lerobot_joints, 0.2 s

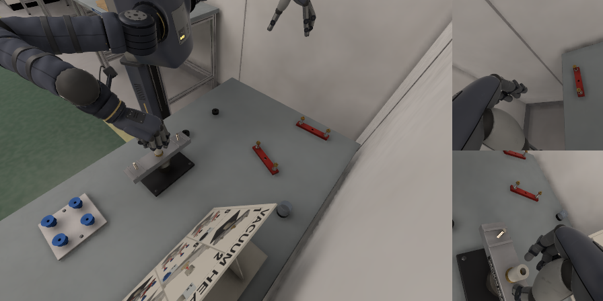R joints 80 142 -83 126 118 -55 -36, 217 -508 134, 0 0 -100, 97 24 0, 23, tips 15 20 124, 15 73 126, 6 44 74, -10 41 66, -21 39 60. L joints 112 4 -78 84 -107 99 -102, 523 -84 313, 0 0 -100, -100 0 0, 96, tips 15 12 123, 21 -106 124, 4 -106 125, -13 -107 122, -28 -104 102. Torso joints 620. Base. Camera 487 -830 587, -12 61 -78, 97 23 3
{"right_j1.pos": 80.3, "right_j2.pos": 141.9, "right_j3.pos": -82.6, "right_j4.pos": 126.0, "right_j5.pos": 118.0, "right_j6.pos": -55.2, "right_j7.pos": -36.4, "right_grip.pos": 24, "right_thumb_x.pos": 14.8, "right_thumb_y.pos": 20.5, "right_thumb_z.pos": 124.4, "right_index_x.pos": 14.9, "right_index_y.pos": 73.3, "right_index_z.pos": 125.9, "right_middle_x.pos": 6.4, "right_middle_y.pos": 43.7, "right_middle_z.pos": 74.2, "right_ring_x.pos": -9.8, "right_ring_y.pos": 40.7, "right_ring_z.pos": 66.5, "right_little_x.pos": -21.3, "right_little_y.pos": 39.1, "right_little_z.pos": 59.5, "left_j1.pos": 111.5, "left_j2.pos": 3.9, "left_j3.pos": -78.5, "left_j4.pos": 84.5, "left_j5.pos": -106.5, "left_j6.pos": 98.6, "left_j7.pos": -102.2, "left_grip.pos": 100, "left_thumb_x.pos": 15.1, "left_thumb_y.pos": 12.0, "left_thumb_z.pos": 123.1, "left_index_x.pos": 21.1, "left_index_y.pos": -105.7, "left_index_z.pos": 124.2, "left_middle_x.pos": 4.0, "left_middle_y.pos": -106.2, "left_middle_z.pos": 125.3, "left_ring_x.pos": -12.6, "left_ring_y.pos": -106.9, "left_ring_z.pos": 121.5, "left_little_x.pos": -28.1, "left_little_y.pos": -104.4, "left_little_z.pos": 102.2, "t1.pos": 620.1, "forward.pos": 0.0, "left.pos": 0.0, "turn_left.pos": 0.0}

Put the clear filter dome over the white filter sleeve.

{"right_j1.pos": 79.5, "right_j2.pos": 142.1, "right_j3.pos": -77.4, "right_j4.pos": 125.2, "right_j5.pos": 120.6, "right_j6.pos": -58.7, "right_j7.pos": -35.2, "right_grip.pos": 28, "right_thumb_x.pos": 14.8, "right_thumb_y.pos": 17.4, "right_thumb_z.pos": 124.4, "right_index_x.pos": 14.9, "right_index_y.pos": 76.4, "right_index_z.pos": 125.9, "right_middle_x.pos": 6.3, "right_middle_y.pos": 43.8, "right_middle_z.pos": 74.0, "right_ring_x.pos": -9.8, "right_ring_y.pos": 40.7, "right_ring_z.pos": 66.6, "right_little_x.pos": -20.7, "right_little_y.pos": 39.3, "right_little_z.pos": 59.7, "left_j1.pos": 111.5, "left_j2.pos": 3.9, "left_j3.pos": -78.5, "left_j4.pos": 84.5, "left_j5.pos": -106.5, "left_j6.pos": 98.6, "left_j7.pos": -102.2, "left_grip.pos": 100, "left_thumb_x.pos": 15.0, "left_thumb_y.pos": 12.0, "left_thumb_z.pos": 123.1, "left_index_x.pos": 21.1, "left_index_y.pos": -105.7, "left_index_z.pos": 124.2, "left_middle_x.pos": 3.9, "left_middle_y.pos": -106.2, "left_middle_z.pos": 125.3, "left_ring_x.pos": -12.6, "left_ring_y.pos": -106.9, "left_ring_z.pos": 121.5, "left_little_x.pos": -28.2, "left_little_y.pos": -104.4, "left_little_z.pos": 102.2, "t1.pos": 620.2, "forward.pos": 0.0, "left.pos": 0.0, "turn_left.pos": 0.0}
